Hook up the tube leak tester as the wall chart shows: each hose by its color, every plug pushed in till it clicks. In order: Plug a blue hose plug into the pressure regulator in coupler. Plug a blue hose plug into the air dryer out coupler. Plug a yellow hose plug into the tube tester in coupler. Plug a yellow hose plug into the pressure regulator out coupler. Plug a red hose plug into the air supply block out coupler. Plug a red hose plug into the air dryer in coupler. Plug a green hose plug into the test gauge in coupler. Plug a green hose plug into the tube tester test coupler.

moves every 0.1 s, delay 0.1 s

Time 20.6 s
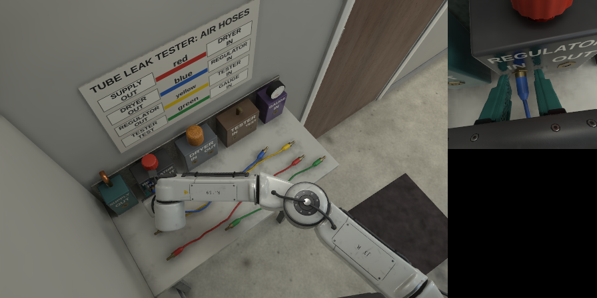C563 R440749340464577553582499557034e542685308

R528479498500510500500
R534482504500514500500
R537488510500517500500
R537494515500518500500
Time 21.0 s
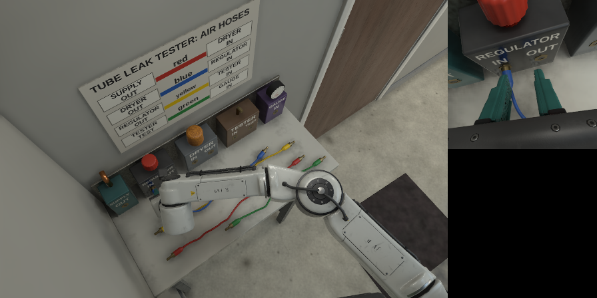C563 R450741339470576557589500546034e548677313

R537496517500518499500
R537497516500518499500
R537497516500518500500
R537498516500518500500
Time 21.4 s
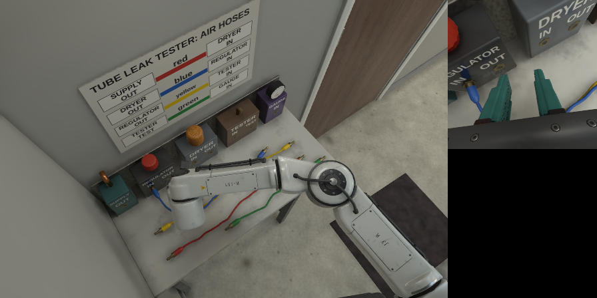C563 R466739345486576563598500522034e554673317

R537499518500518499500
R537499519500518499500
R539498520500518500500
R541499522500518500500
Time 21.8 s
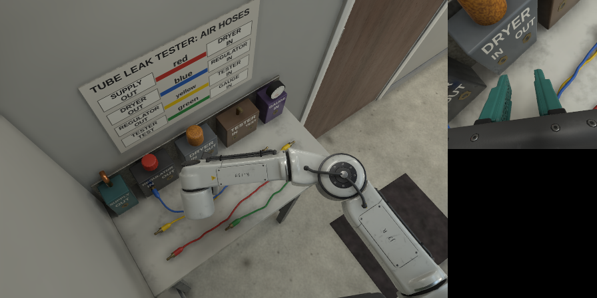C563 R481739353503576565600500496034e560672320

R542500524500517500500
R542503524500517499500
R541505524500516499500
R540505523500516500500
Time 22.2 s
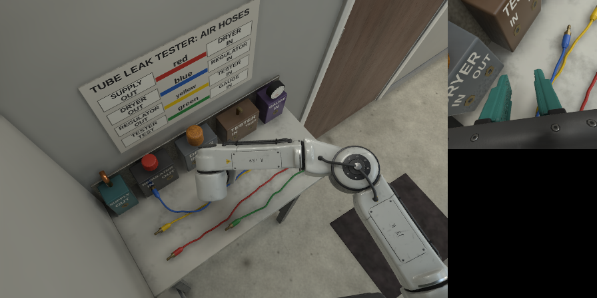C563 R499739362519576562596500471034e568672324

R540504523500516500500
R539507523500515500500
R538512522500514500500
R532518519500512500500
